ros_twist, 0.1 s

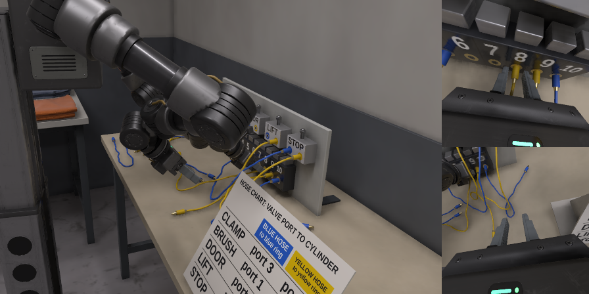R 348 -166 196, 69 13 -71, 18 -98 0, 30. L 646 105 65, 74 13 -66, 18 -98 0, 30. Base. Camera 155 -1164 687, 24 90 -37, 97 -25 3

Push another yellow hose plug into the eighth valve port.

right_twist: {linear: {x: 0.000, y: 0.000, z: 0.000}, angular: {x: 0.00, y: 0.00, z: 0.00}}
right_gripper: {position: 0.030}
left_twist: {linear: {x: -0.049, y: -0.007, z: 0.060}, angular: {x: 0.00, y: 0.00, z: 0.00}}
left_gripper: {position: 0.030}
cmd_vel: {linear: {x: 0.000, y: 0.000}, angular: {z: 0.00}}
